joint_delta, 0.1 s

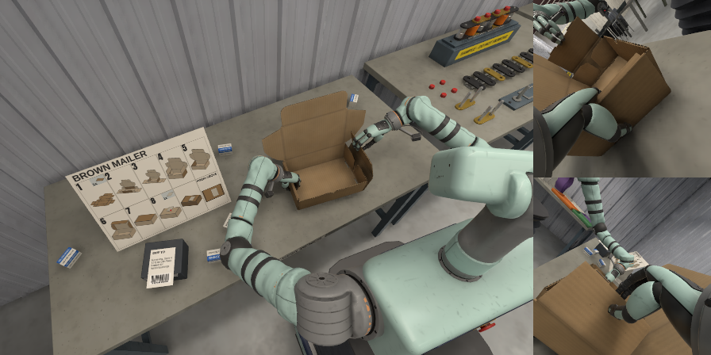R joints 46 54 -25 99 134 -79 -29, 485 -145 181, 3 41 -91, 7 91 41, 18, tips 13 24 104, 18 53 104, 4 55 105. L joints 49 35 -36 81 112 -87 -35, 504 95 19, 0 -9 -100, 7 99 -9, 3, tips 11 -32 103, 17 -48 103, 2 -48 102. Torso joints 232. Base. Camera 26 354 896, 53 -18 -83, -35 -94 -2

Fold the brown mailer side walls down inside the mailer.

R500498501498501499498519t500487501i500513502m500511501 L498498499497499501497497t505473486i500514494m501508497 B500500500
